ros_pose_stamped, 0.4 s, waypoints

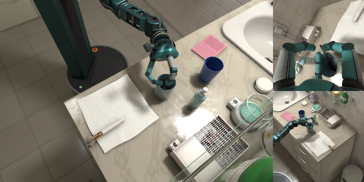R 503 -479 124, 23 -86 -45, -37 35 -86, 18, tips 0 -17 136, 15 9 136, -15 9 136. Camera 448 -810 670, -7 47 -88, 98 18 2
pose: {position: {x: 0.5033, y: -0.4790, z: 0.1238}, orientation: {x: 0.221, y: -0.822, z: 0.525, w: 0.002}}
gripper: {position: 0.0180}
thumb: {thumb_x: 0.0000, thumb_y: -0.0173, thumb_z: 0.1363}
index: {index_x: 0.0152, index_y: 0.0088, index_z: 0.1363}
middle: {middle_x: -0.0148, middle_y: 0.0085, middle_z: 0.1363}

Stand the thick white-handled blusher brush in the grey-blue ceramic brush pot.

pose: {position: {x: 0.4748, y: -0.5080, z: 0.1563}, orientation: {x: 0.128, y: -0.856, z: 0.501, w: 0.005}}
gripper: {position: 0.0179}
index: {index_x: 0.0152, index_y: 0.0090, index_z: 0.1362}
middle: {middle_x: -0.0143, middle_y: 0.0088, middle_z: 0.1363}
